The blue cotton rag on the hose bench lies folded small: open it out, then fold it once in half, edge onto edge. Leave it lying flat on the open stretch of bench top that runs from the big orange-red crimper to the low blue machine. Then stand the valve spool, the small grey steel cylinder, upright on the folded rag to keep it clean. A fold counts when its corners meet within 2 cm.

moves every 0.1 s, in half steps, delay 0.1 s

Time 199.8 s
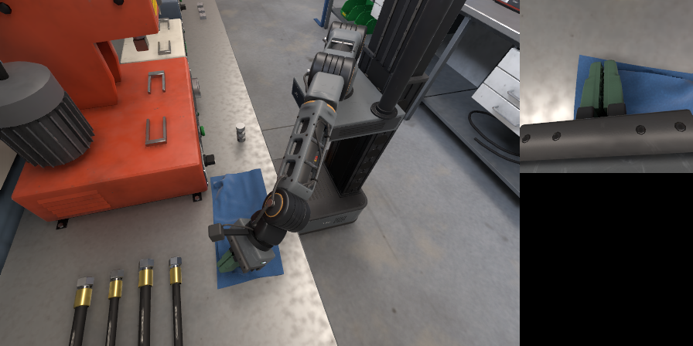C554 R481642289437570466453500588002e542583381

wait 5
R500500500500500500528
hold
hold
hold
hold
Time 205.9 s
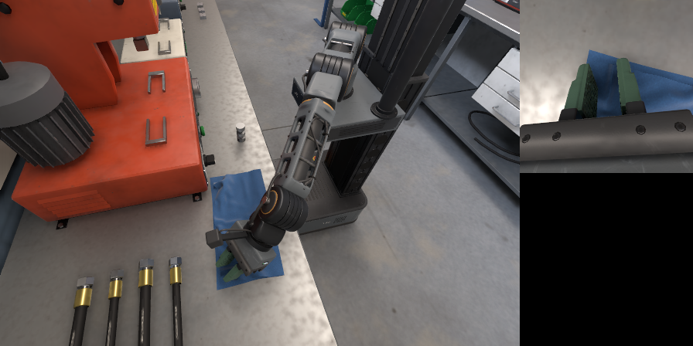C554 R483641286442573462445500584025e541584382

R500504500
hold
R500502503
R500502503
R500504500
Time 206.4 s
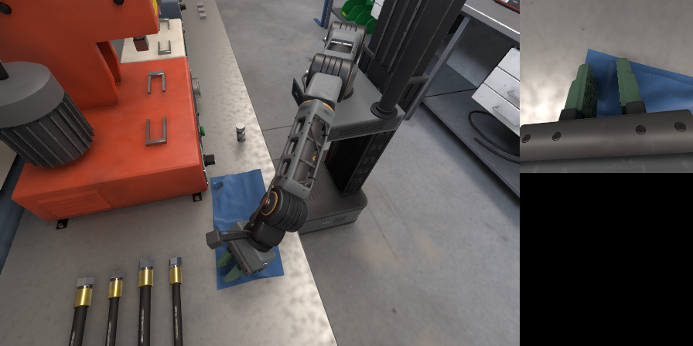C554 R483642287442573462445500584025e541584382

hold
R500504500
R500500500
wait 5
R500500500500500500490
R500500500500500500490
R500500500500500500490
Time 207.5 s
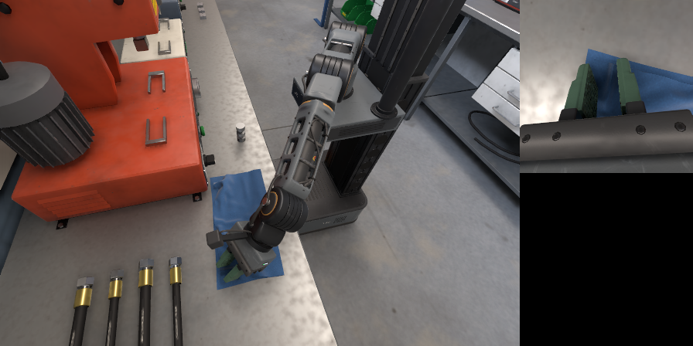C554 R483642286442573462445500584025e541584382

R498500501500500500490
R498500501500500500497
hold
hold
hold
R500500500500500500494
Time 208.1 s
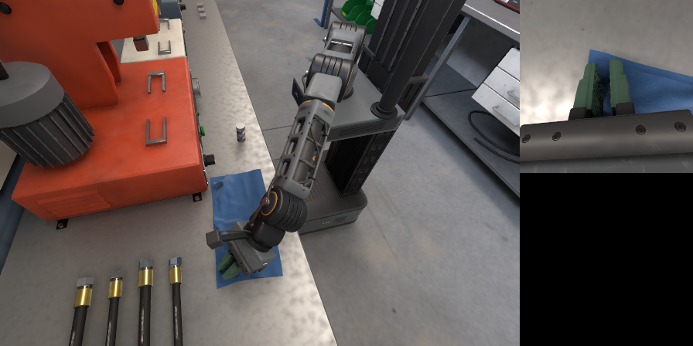C554 R483642286442573462445500584012e541584382

R500500500500500500494
hold
R500500500500500500495
hold
hold
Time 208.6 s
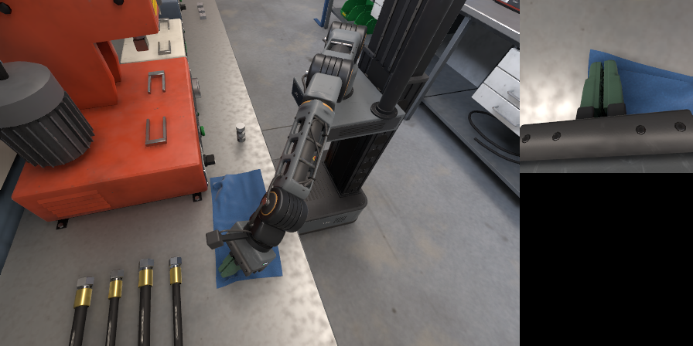C554 R483642286442573462445500584002e541584382

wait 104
R495494503
R492488506498500501500
R487488506497502502500
R485494506497504502500
R487496502
hold
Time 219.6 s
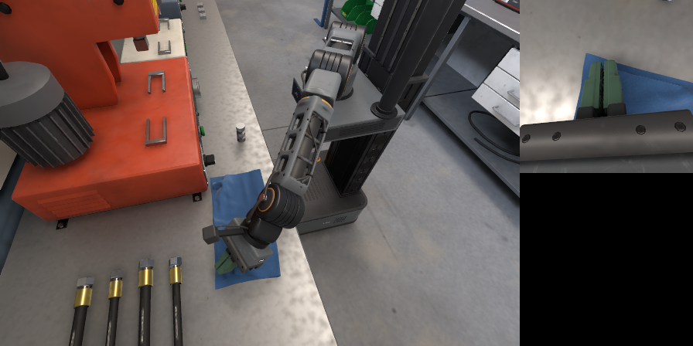C554 R480641288441571462447501585002e540583382

R500500500
hold
hold
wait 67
R500502500
R500504500
